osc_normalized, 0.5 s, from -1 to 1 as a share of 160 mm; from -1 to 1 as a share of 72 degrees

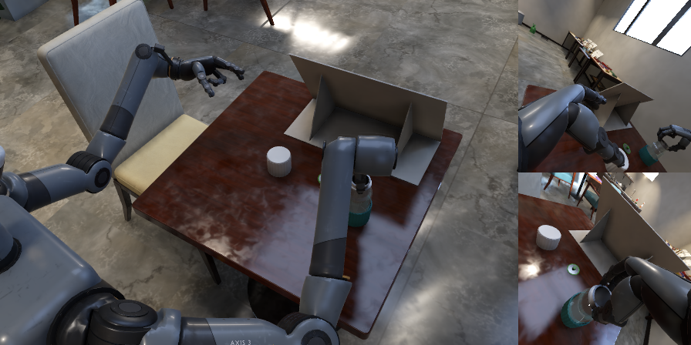R 683 -300 898, 3 -2 -100, 89 45 2, 40, tips 16 17 124, 26 73 125, 6 73 125, -13 42 57. L 731 154 954, -11 -96 -26, -99 11 0, 94, tips 17 9 123, 29 -102 125, 6 -102 125, -13 -40 67. Camera 50 -562 1692, 49 44 -75, 61 -79 -7

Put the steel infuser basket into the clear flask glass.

[0.009, 0.015, 0.208, 0.003, -0.001, -0.007, -0.02, -0.007, -0.102, 0.011, 0.003, 0.073, 0.007, 0.000, 0.076, 0.010, 0.000, 0.000, 0.000, 0.000, 0.000, 0.000, 0.000, 0.000, 0.000, -0.95, 0.000, 0.000, 0.000, 0.000, 0.000, 0.000, 0.000, 0.000, 0.000, 0.000, 0.000, 0.000]
